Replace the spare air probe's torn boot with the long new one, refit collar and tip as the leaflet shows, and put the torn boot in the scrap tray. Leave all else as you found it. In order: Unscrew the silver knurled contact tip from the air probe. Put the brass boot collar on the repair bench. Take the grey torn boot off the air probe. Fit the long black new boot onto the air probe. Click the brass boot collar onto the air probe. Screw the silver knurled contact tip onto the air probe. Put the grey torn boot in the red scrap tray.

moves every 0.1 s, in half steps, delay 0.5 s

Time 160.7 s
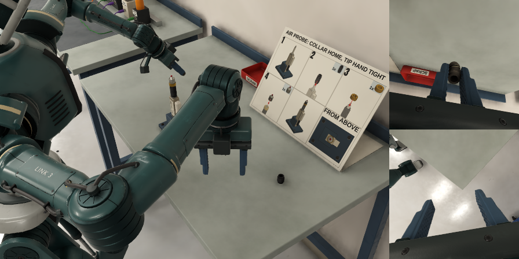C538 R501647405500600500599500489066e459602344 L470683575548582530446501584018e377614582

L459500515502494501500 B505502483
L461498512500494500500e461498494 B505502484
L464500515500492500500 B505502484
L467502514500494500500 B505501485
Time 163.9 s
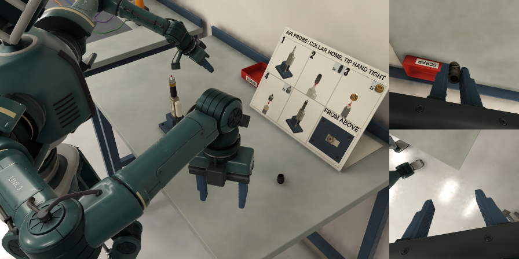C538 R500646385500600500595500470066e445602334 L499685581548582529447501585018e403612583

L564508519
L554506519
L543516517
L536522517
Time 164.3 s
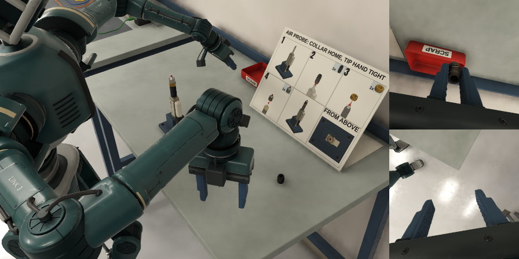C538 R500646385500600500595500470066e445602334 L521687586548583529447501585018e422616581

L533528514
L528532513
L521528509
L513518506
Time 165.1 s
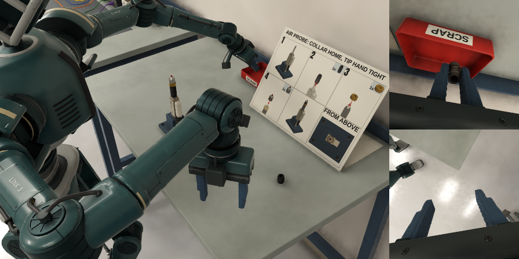C538 R500646385500600500595500470066e445602334 L541695593549582529447501585018e444622570

L500504500
L502508501
L506514502
L509518502
L509520502
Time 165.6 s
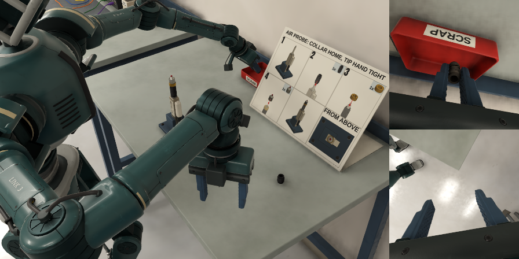C538 R500646385500600500595500470066e445602334 L542697593549582529447501585018e447623568

L506520502
L504516501
L504510501
L503506500
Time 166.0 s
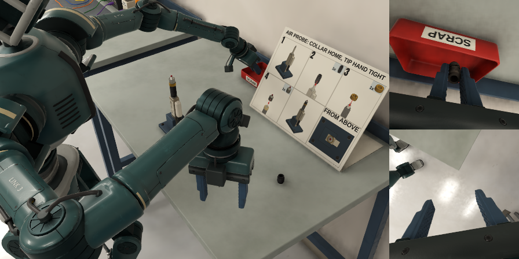C538 R500646385500600500595500470066e445602334 L543699594549582529447501585018e448625567

hold
hold
L500502500500500500520
hold
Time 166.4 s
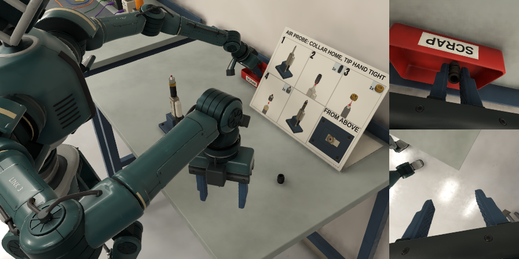C538 R500646385500600500595500470066e445602334 L544703594549582529447501585018e450627564

hold
hold
hold
hold
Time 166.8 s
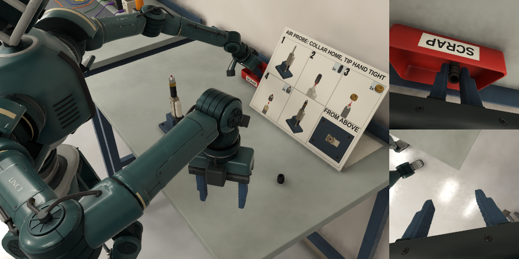C538 R499646385500600500595500470066e445602334 L545703594549582530447501585018e451628564

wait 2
L499494502500500500503
L496484499
L491472495500500500506
L486462491
L482454490500500500503
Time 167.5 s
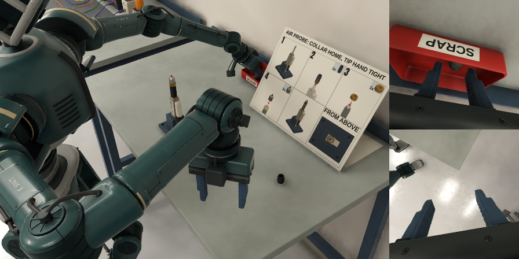C538 R500646385500600500595500470066e445602334 L545704594549582529447501585038e451628564

L482454488
L476458488500500500503
L465464492
L451466496499500502503e449474530
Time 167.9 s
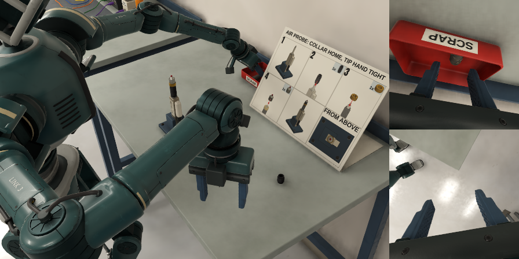C538 R500646385500600500595500470066e445602334 L543699594549582530447501585045e449626566

L439464499e436470533
L427464504500500500503
L418466508
L414470510499500502503
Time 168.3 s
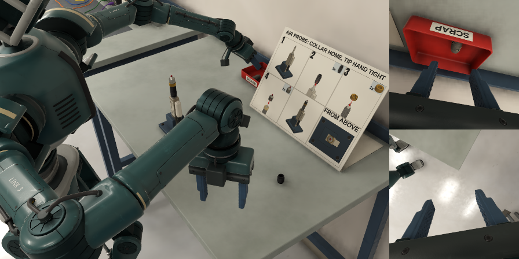C538 R500647385500600500595500470066e445602334 L538690591549582530447501585051e442620572

L414472510
L420474509500500500503
L427478510
L444484508500500500503
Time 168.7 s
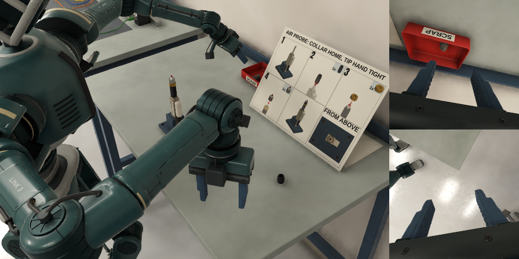C538 R500647385500600500595500470066e445603334 L524682591549582530447501585057e428615579

L462490505
L479494503
hold
hold
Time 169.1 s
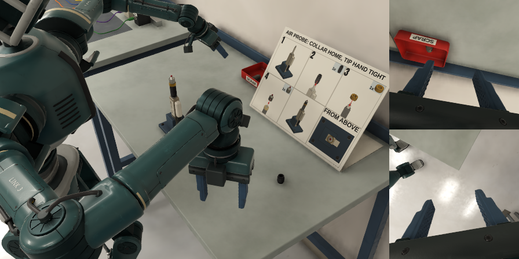C538 R500646385500600500595500470066e445603334 L506675593549582530447501585063e409613583

hold
L500500500
hold
hold
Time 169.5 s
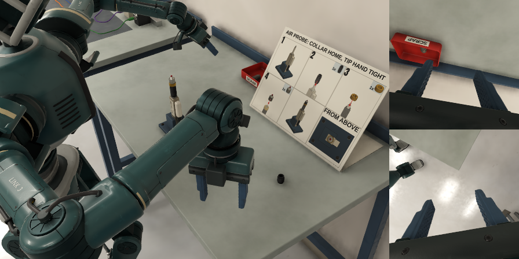C538 R500646385500600500595500470066e445603334 L498673594549582530447501585066e399612583

hold
hold
hold
hold
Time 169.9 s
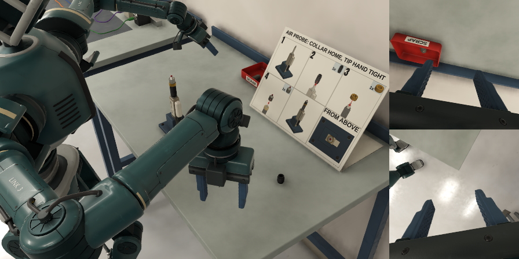C538 R500646385500600500595500470066e445603334 L498673594549582530447501585066e399612583

hold
hold
hold
hold
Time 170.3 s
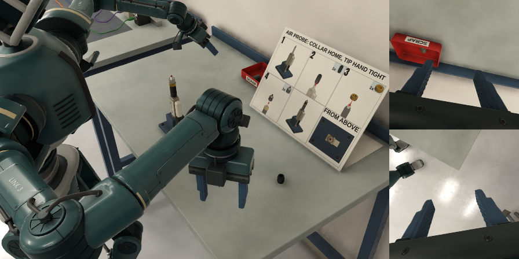C538 R500646385500600500595500470066e445603334 L498673594549582530447501585066e399612583

done
